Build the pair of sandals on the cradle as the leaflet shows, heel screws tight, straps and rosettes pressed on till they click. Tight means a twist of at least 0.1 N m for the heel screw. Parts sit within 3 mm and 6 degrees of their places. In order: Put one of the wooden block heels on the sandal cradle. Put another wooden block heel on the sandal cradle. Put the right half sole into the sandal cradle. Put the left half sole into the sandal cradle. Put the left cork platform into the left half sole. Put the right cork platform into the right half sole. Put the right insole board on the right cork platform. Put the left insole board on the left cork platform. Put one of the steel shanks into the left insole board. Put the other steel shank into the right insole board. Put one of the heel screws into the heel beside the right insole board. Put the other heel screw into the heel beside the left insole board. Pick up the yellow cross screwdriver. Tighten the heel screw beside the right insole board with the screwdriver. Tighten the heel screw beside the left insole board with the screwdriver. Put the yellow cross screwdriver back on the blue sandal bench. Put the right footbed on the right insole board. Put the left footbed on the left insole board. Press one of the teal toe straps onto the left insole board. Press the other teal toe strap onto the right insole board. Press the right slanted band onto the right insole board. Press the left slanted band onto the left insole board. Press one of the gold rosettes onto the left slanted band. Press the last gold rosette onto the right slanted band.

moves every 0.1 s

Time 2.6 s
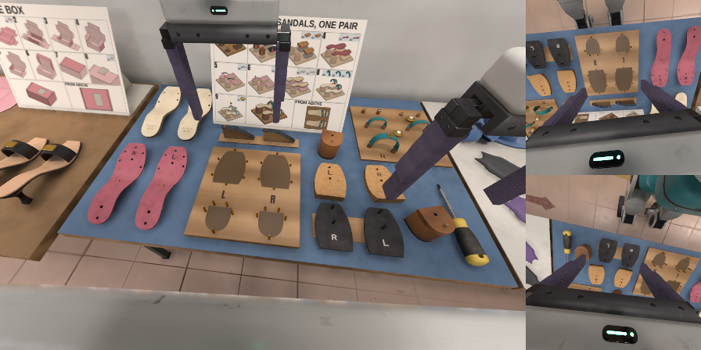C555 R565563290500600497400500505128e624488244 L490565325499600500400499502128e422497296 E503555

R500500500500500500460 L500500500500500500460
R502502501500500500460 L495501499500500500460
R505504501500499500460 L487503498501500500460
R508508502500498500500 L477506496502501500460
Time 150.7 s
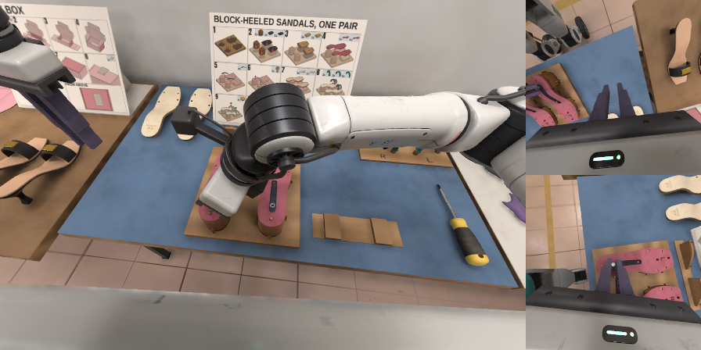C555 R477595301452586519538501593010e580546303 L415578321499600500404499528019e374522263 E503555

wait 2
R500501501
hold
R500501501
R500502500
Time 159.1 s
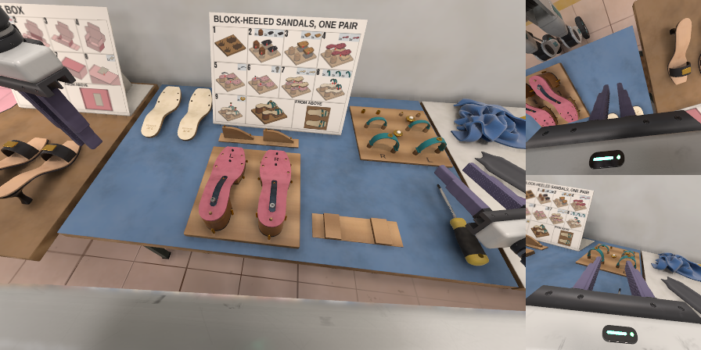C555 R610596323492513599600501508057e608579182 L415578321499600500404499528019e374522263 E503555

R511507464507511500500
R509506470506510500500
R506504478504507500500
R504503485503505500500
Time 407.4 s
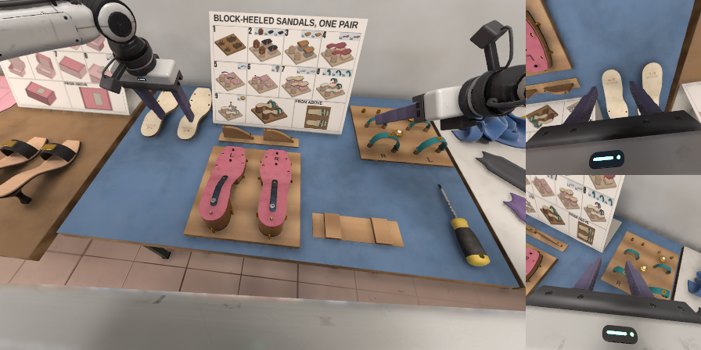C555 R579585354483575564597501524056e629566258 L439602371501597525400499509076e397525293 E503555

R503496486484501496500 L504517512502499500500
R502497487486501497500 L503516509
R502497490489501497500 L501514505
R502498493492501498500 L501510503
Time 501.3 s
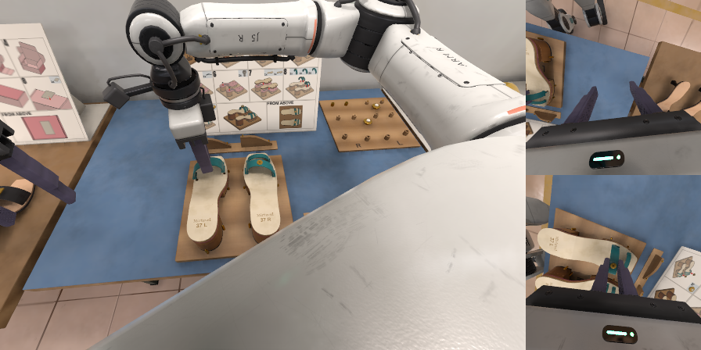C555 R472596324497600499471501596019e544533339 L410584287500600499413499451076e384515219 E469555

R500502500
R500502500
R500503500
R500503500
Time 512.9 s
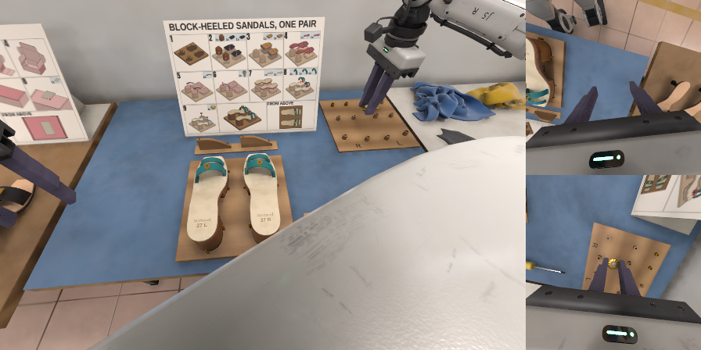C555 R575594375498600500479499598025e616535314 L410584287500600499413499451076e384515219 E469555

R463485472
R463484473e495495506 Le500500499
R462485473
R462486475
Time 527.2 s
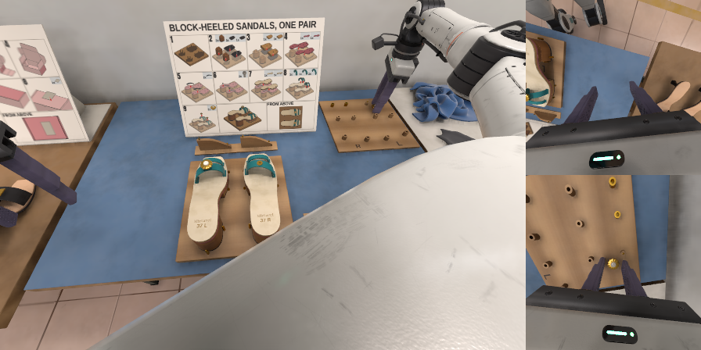C555 R602616406498600501524500597040e591542333 L410584287500600499413499451076e384515219 E469555

R500501500
hold
hold
R500500500500500500460
hold
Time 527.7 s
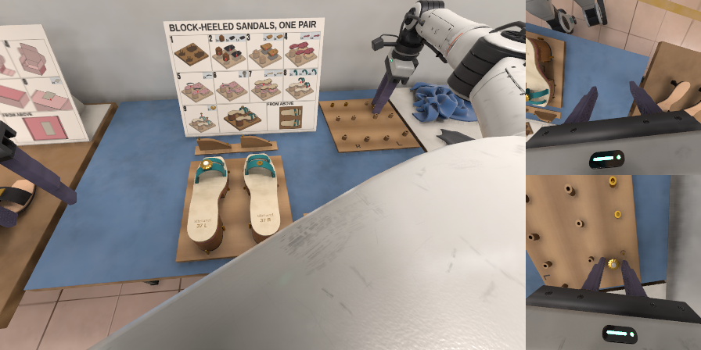C555 R602616406497600501524500597040e591542333 L410584287500600499413499451076e384515219 E469555

hold
hold
hold
hold
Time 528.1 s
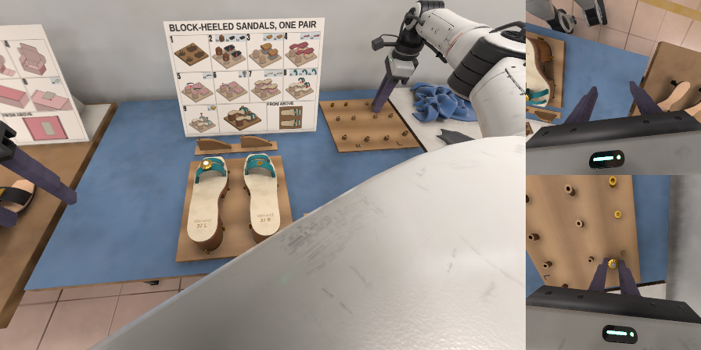C555 R602616406497600501524500597025e591542333 L410584287500600499413499451076e384515219 E469555

R500492500
R500482499
R498472497
R494467493
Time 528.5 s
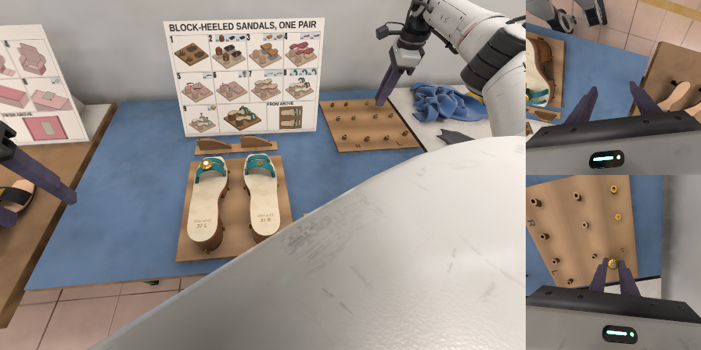C555 R601607405498600501524500597025e594539332 L410584287500600499413499451076e384515219 E469555

R484470485
R476476477
R470482471
R466487468
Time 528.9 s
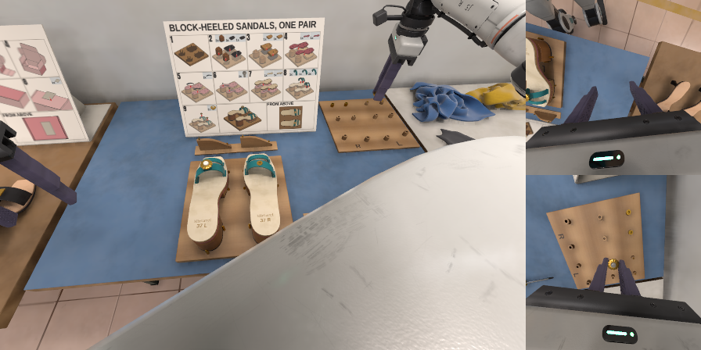C555 R591597395498600502524499597025e606536324 L410584287500600499413499451076e384515219 E469555

R464489468
R464489467
R464489467
R464489466
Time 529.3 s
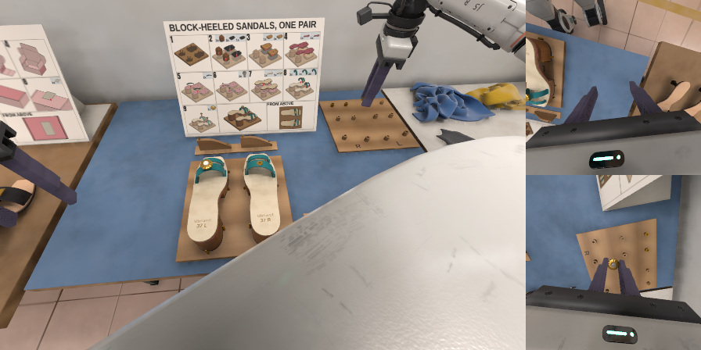C555 R575592380498600502524499597025e612535318 L410584287500600499413499451076e384515219 E469555

R464489467
R464489467
R464489468
R463490468e496495504 Le500500499
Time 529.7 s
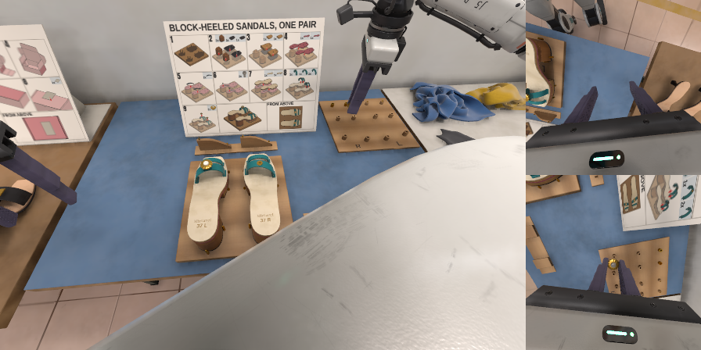C555 R560587365498600501524499597025e614535317 L410584287500600499413499451076e384515219 E469555

R462490469
R462490470499499501500
R461492471
R460493471499499501500
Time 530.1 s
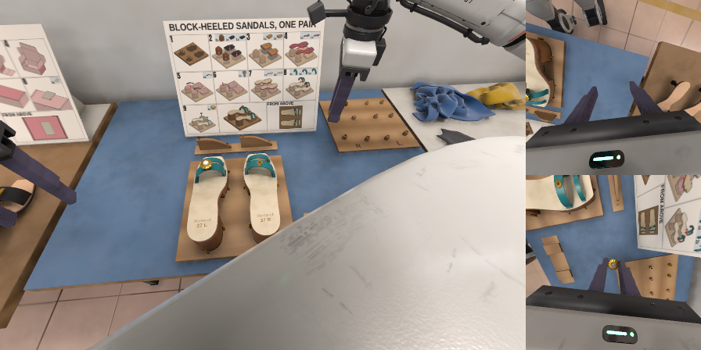C555 R544583352498600501523499597025e609533321 L410584287500600499413499451076e384515219 E469555

R459495472
R459496474499499500500
R458497475499498500500e471494520
R457498476500498501500
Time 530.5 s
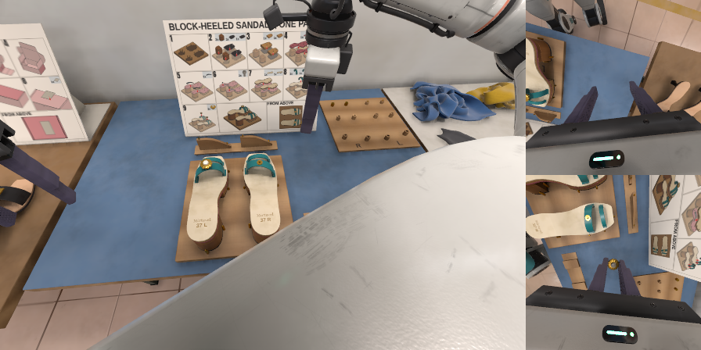C555 R526581340498600501521500598025e598531329 L410584287500600499413499451076e384515219 E469555

R457499476500498501500
R457499476500498501500
R458503477500498500500
R459508479499498500500
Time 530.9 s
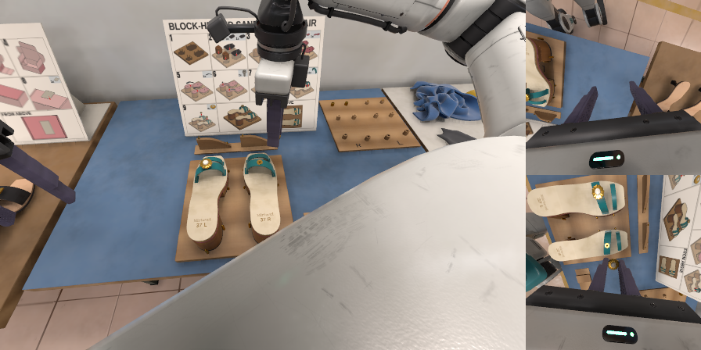C555 R508581330498600501518500598025e581529337 L410583287500600499413499451076e384515219 E469555

R471518486e474502508
R487527494500499501500
R497526498
R500520500
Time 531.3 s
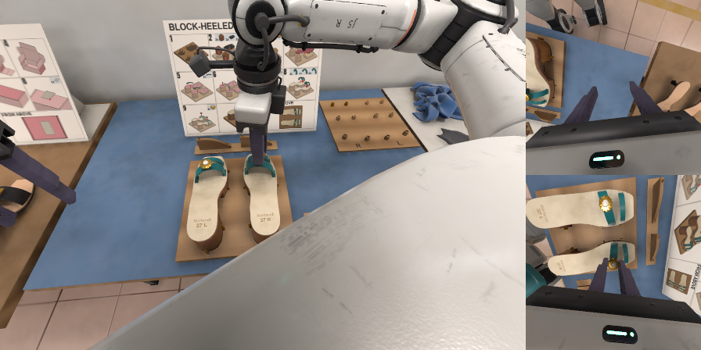C555 R502592327497600500517500599025e574532339 L410584287500600499413499451076e384515219 E469555

R500511500
R500504500
hold
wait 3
R500501500
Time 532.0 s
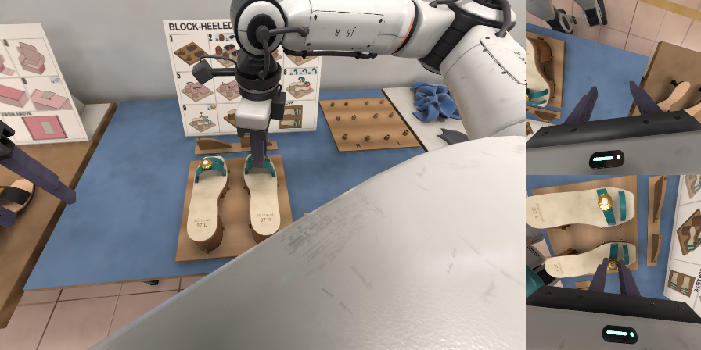C555 R502594327497600500517500599025e575534339 L410584287500600499413499451076e384515219 E469555

hold
R500502500
hold
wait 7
R500501500
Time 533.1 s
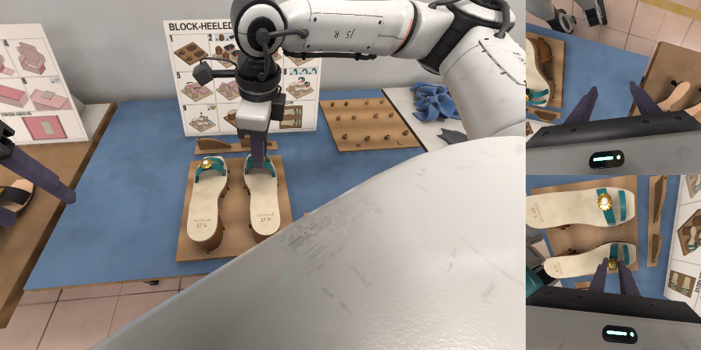C555 R502594327497600500517500599025e575534339 L410584287500600499413499451076e384515219 E469555

hold
hold
R500502500
R500503499
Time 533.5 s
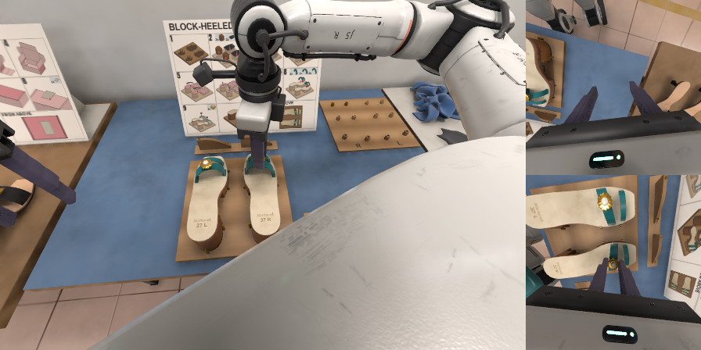C555 R502595327497600500517500599025e575534339 L410584287500600499413499451076e384515219 E469555

R500503500
R500503500
R500504500
R500505500
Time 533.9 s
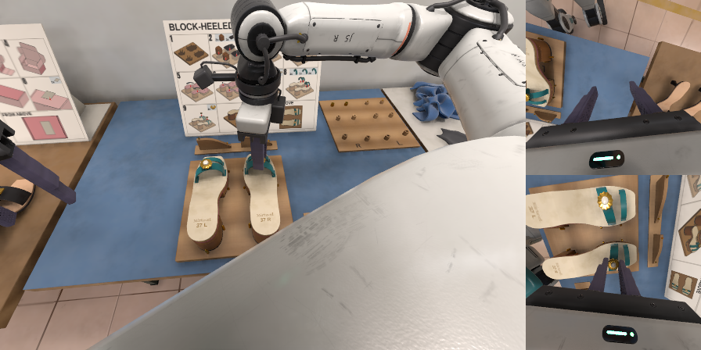C555 R502596327497600501517500599025e575534339 L410584287500600499413499451076e384515219 E469555

R500505500
R500507500
R500508500
R500500501
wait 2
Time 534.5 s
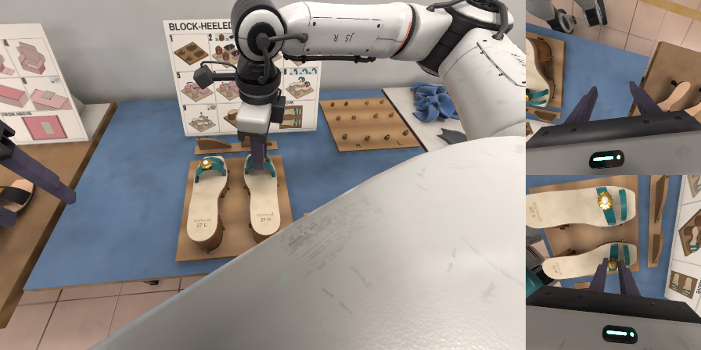C555 R502595327497600500517500599025e575534339 L410584287500600499413499451076e384515219 E469555

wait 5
R500499500
hold
R500498500
hold
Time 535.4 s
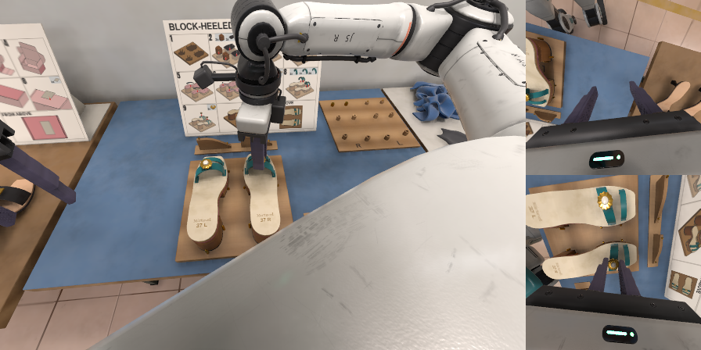C555 R502595327497600501517500599025e575534339 L410584287500600499413499451076e384515219 E469555

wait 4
R500500500
R500501500
R500501500
hold
hold
R500500500500500500517
hold
hold
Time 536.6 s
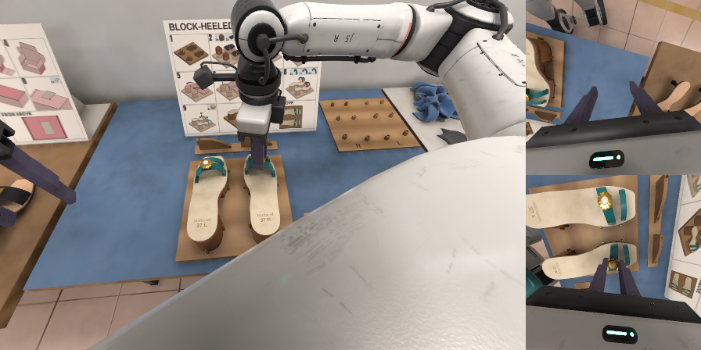C555 R502596327497600501517500599025e575534339 L410584287500600499413499451076e384515219 E469555

hold
hold
hold
hold
hold
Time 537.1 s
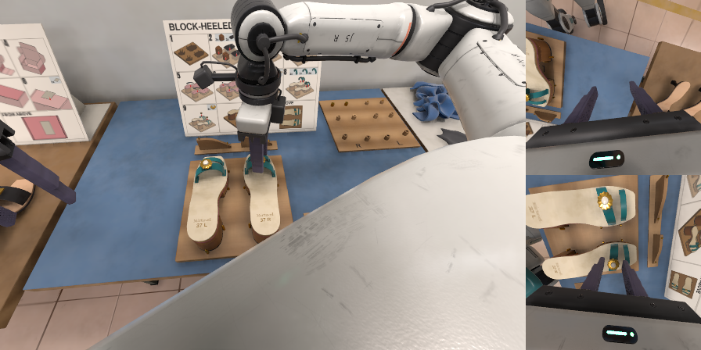C555 R502596327497600501517500599042e575534339 L410584287500600499413499451076e384515219 E469555

R500493500500500500540
R500484500500500500540
R501474500500500500527
R504469500
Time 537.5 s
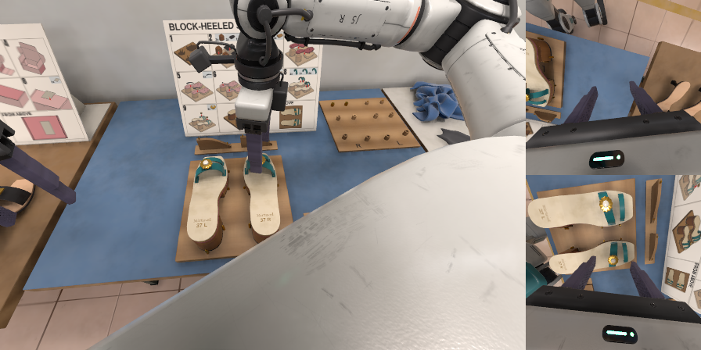C555 R502587327497600501517500599082e575532339 L410584287500600499413499451076e384515219 E469555

R516470501
R529476502
R538485503
R542493503
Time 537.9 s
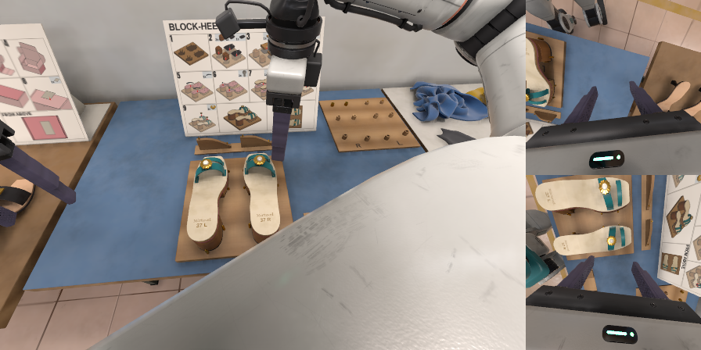C555 R515578328497600501517500599090e585529336 L410584287500600499413499451076e384515219 E469555

R543497504
R543497504
R544497503
R543497503
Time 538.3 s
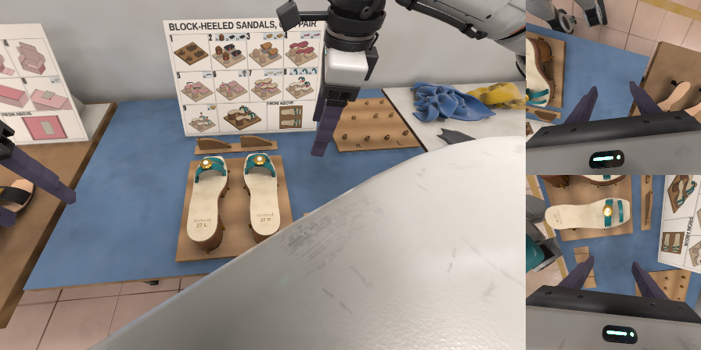C555 R535577330497600501517500599090e603531326 L410584287500600499413499451076e384515219 E469555

R538498503
R531498503
R523498502
R516499501
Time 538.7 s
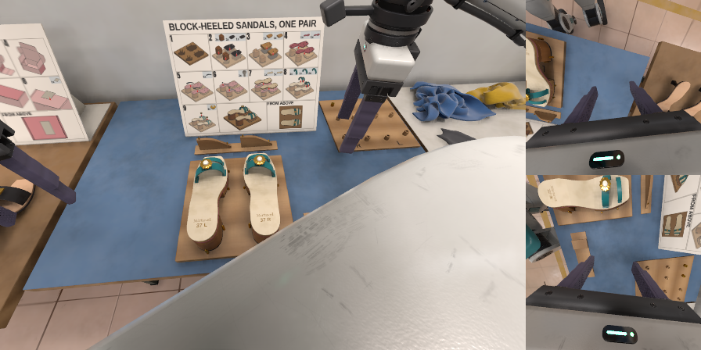C555 R547576331497600501517500599090e614532316 L410584287500600499413499451076e384515219 E469555

R508500501
hold
hold
R500500500
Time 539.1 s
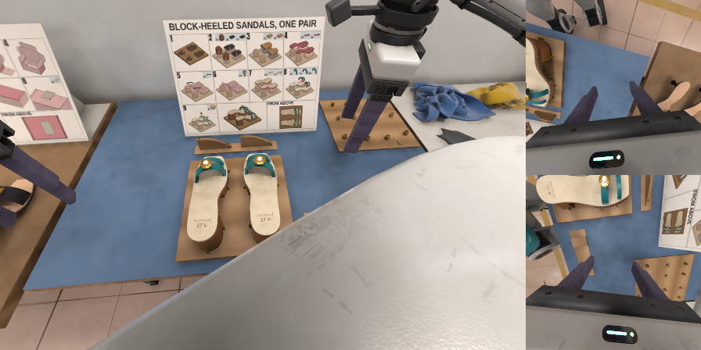C555 R548576331497600501517500599090e616532315 L410584287500600499413499451076e384515219 E469555

hold
hold
hold
hold
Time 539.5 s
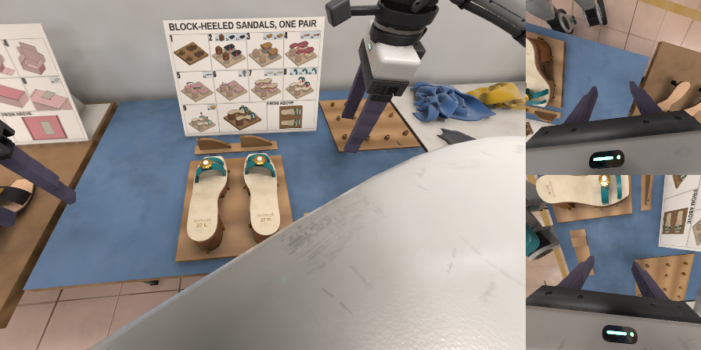C555 R548576331497600501517500599090e616532315 L410584287500600499413499451076e384515219 E469555

hold
hold
hold
hold
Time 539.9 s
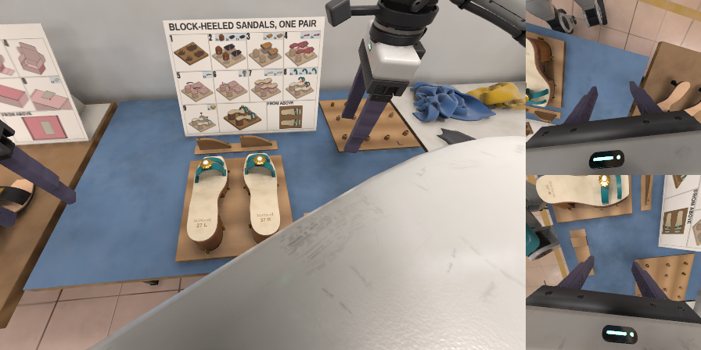C555 R548576331497600501517500599090e616532315 L410584287500600499413499451076e384515219 E469555

done
